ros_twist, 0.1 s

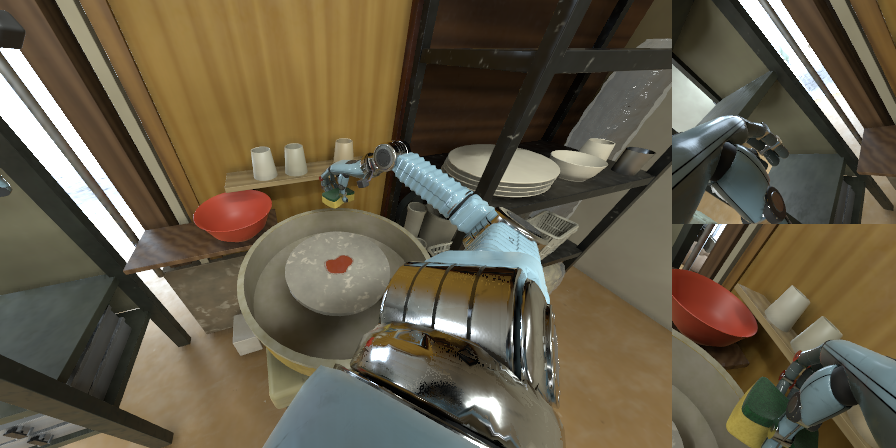R 363 -645 203, 7 -6 -100, 96 -26 8, 50, tips 16 51 128, 25 118 127, 6 117 127, -11 113 123, -28 115 106. L 600 -101 453, 0 0 -100, -100 0 0, 108, tips 16 -23 126, 25 -155 127, 6 -155 127, -11 -156 122, -28 -156 103. Camera 70 -77 580, 36 -70 -62, -89 -46 0

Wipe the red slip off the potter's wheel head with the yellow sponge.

right_twist: {linear: {x: -0.134, y: 0.112, z: -0.050}, angular: {x: 0.07, y: -0.05, z: 0.72}}
right_gripper: {position: 0.047}
right_thumb: {thumb_x: 0.000, thumb_y: 0.000, thumb_z: 0.000}
right_index: {index_x: 0.000, index_y: 0.000, index_z: 0.000}
right_middle: {middle_x: 0.000, middle_y: 0.000, middle_z: 0.000}
right_ring: {ring_x: 0.000, ring_y: 0.000, ring_z: 0.000}
right_little: {little_x: 0.000, little_y: 0.000, little_z: 0.000}
left_twist: {linear: {x: 0.000, y: 0.000, z: 0.000}, angular: {x: 0.00, y: 0.00, z: 0.00}}
left_gripper: {position: 0.108}
left_thumb: {thumb_x: 0.000, thumb_y: 0.000, thumb_z: 0.000}
left_index: {index_x: 0.000, index_y: 0.000, index_z: 0.000}
left_middle: {middle_x: 0.000, middle_y: 0.000, middle_z: 0.000}
left_ring: {ring_x: 0.000, ring_y: 0.000, ring_z: 0.000}
left_little: {little_x: 0.000, little_y: 0.000, little_z: 0.000}
